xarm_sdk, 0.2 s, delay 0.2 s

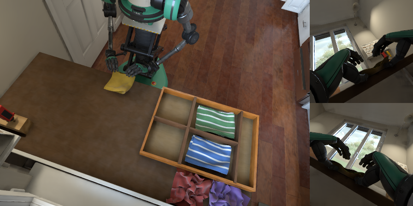R 414 -45 767, 82 51 -25, 21 13 97, 43, tips 15 17 124, 21 75 125, 4 75 125, -13 76 122, -27 77 109. L 413 35 767, 82 -51 -25, -21 13 -97, 43, tips 15 -17 124, 21 -75 125, 4 -75 125, -12 -76 122, -27 -76 109. Base. Camera 1083 352 1764, -47 -8 -88, -30 95 7
right.set_servo_cartesian([413.6, -45.5, 767.3, 104.2, 0.1, 122.0])
right.set_gripper_position(378)
right.move_thumb(15.4, 17.3, 124.2)
right.move_index(21.2, 74.7, 125.3)
right.move_middle(3.9, 75.2, 125.1)
right.move_ring(-12.7, 75.5, 121.8)
right.move_little(-27.1, 76.6, 109.0)
left.set_servo_cartesian([412.7, 34.7, 767.0, -104.3, -0.2, -122.0])
left.set_gripper_position(384)
left.move_thumb(15.2, -17.1, 124.4)
left.move_index(20.7, -75.5, 125.5)
left.move_middle(4.1, -75.3, 125.2)
left.move_ring(-12.1, -76.2, 121.8)
left.move_little(-27.3, -76.2, 109.0)
base.move(0.0, 0.0, 0.0)

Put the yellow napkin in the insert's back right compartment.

right.set_servo_cartesian([414.1, -45.2, 760.1, 103.7, 0.0, 122.0])
right.set_gripper_position(260)
right.move_thumb(15.4, 23.5, 124.1)
right.move_index(21.2, 66.6, 125.3)
right.move_middle(3.9, 67.1, 125.1)
right.move_ring(-12.7, 66.2, 121.8)
right.move_little(-27.0, 68.5, 109.0)
left.set_servo_cartesian([414.0, 36.0, 759.2, -103.9, -0.4, -122.5])
left.set_gripper_position(262)
left.move_thumb(14.7, -23.6, 124.3)
left.move_index(20.7, -67.3, 125.5)
left.move_middle(4.2, -67.2, 125.2)
left.move_ring(-12.1, -68.0, 121.8)
left.move_little(-27.3, -68.0, 109.0)
